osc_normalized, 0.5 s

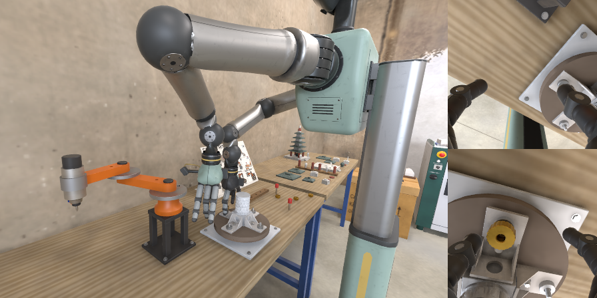R 386 120 80, 1 -1 -100, 35 -94 2, 86, tips 0 -53 145, 23 102 129, 0 51 147, -23 102 130. L 304 331 179, 0 0 -100, 52 -85 0, 74, tips 0 47 145, 23 -101 131, 0 -45 146, -23 -101 131. Base. Camera -130 804 496, 62 -76 -19, -77 -64 4

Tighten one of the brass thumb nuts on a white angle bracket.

[0.226, -0.093, 0.018, 0.006, 0.009, 0.002, -0.36, 0.000, 0.004, 0.006, 0.000, 0.000, 0.000, 0.000, 0.000, 0.000, 0.000, 0.000, 0.000, 0.000, 0.003, -0.001, 0.000, 0.000, 0.000, -0.19, 0.000, 0.000, 0.000, 0.000, 0.000, 0.000, 0.000, 0.000, 0.000, 0.000, 0.000, 0.000, 0.000, 0.000, 0.000]
